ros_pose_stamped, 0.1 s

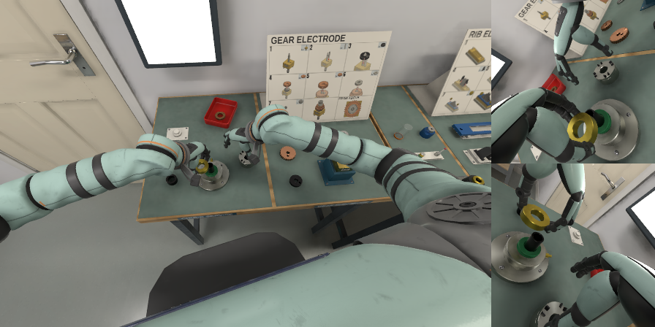R 433 -114 904, 0 0 -100, 81 59 0, 77, tips 12 -6 104, 20 84 106, 6 84 105. L 409 9 917, -1 1 -100, -79 62 1, 38, tips 13 -13 104, 21 -64 106, 5 -63 106. Base. Head -17 56. Camera 91 -23 1426, 48 -16 -86, -30 -96 2
right_pose: {position: {x: 0.4333, y: -0.1136, z: 0.9038}, orientation: {x: -0.453, y: -0.891, z: 0.000, w: 0.002}}
right_gripper: {position: 0.0767}
right_thumb: {thumb_x: 0.0122, thumb_y: -0.0055, thumb_z: 0.1042}
right_index: {index_x: 0.0196, index_y: 0.0835, index_z: 0.1058}
right_middle: {middle_x: 0.0055, middle_y: 0.0840, middle_z: 0.1054}
left_pose: {position: {x: 0.4092, y: 0.0085, z: 0.9172}, orientation: {x: 0.438, y: -0.899, z: -0.008, w: 0.001}}
left_gripper: {position: 0.0383}
left_thumb: {thumb_x: 0.0134, thumb_y: -0.0126, thumb_z: 0.1043}
left_index: {index_x: 0.0206, index_y: -0.0638, index_z: 0.1056}
left_middle: {middle_x: 0.0054, middle_y: -0.0632, middle_z: 0.1057}
base: {forward: 0.0000, left: 0.0000, turn_left: 0.000}
head: {pan: -0.300, tilt: 0.978}

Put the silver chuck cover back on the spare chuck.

right_pose: {position: {x: 0.4394, y: -0.1434, z: 0.8880}, orientation: {x: -0.462, y: -0.887, z: 0.000, w: 0.002}}
right_gripper: {position: 0.0765}
right_thumb: {thumb_x: 0.0123, thumb_y: -0.0054, thumb_z: 0.1042}
right_middle: {middle_x: 0.0054, middle_y: 0.0845, middle_z: 0.1053}
left_pose: {position: {x: 0.4151, y: -0.0158, z: 0.9152}, orientation: {x: 0.438, y: -0.899, z: -0.005, w: 0.000}}
left_gripper: {position: 0.0238}
left_thumb: {thumb_x: 0.0147, thumb_y: -0.0305, thumb_z: 0.1012}
left_index: {index_x: 0.0189, index_y: -0.0541, index_z: 0.1035}
left_middle: {middle_x: 0.0054, middle_y: -0.0545, middle_z: 0.1035}
base: {forward: 0.0000, left: -0.0001, turn_left: 0.000}
head: {pan: -0.298, tilt: 0.978}
